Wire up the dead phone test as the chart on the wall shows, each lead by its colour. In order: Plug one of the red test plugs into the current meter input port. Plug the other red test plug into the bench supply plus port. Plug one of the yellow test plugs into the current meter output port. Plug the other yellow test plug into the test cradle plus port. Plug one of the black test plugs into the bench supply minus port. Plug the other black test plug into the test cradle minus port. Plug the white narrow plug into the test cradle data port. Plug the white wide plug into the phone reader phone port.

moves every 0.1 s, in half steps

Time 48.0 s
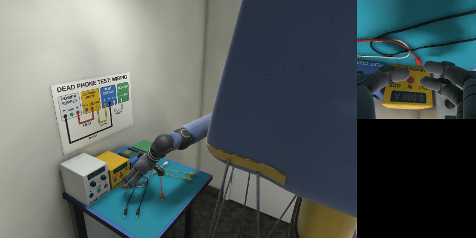C520 R455651461444580524460499408023t500477659i515522660m485522660e580596539

Re501492507
hold
R501498498e503498503
hold
Re499500502
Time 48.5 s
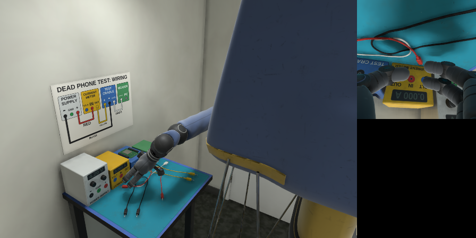C520 R455651462444580523460499408023t500477659i515522660m485522660e576592543

hold
Re493498501
hold
Re487498501
Re488502497
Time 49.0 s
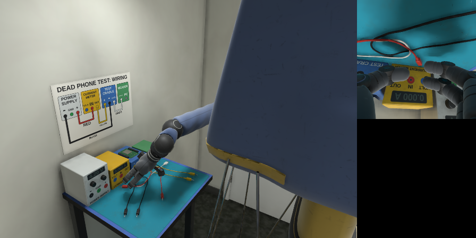C520 R455651461444580523460499408023t500477659i515522660m485522660e572590544

Re483496499
Re487504494
Re482498496
Re479496497
Re477494498
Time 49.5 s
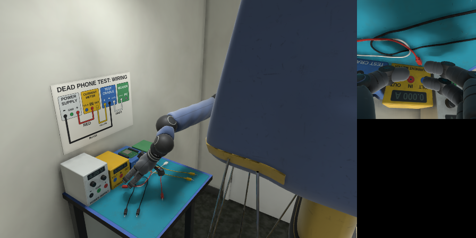C520 R455651461444580523460499408023t500477659i515522660m485522660e564586545

Re471490500
Re469488501
Re464484502
Re459480504
Re454472506
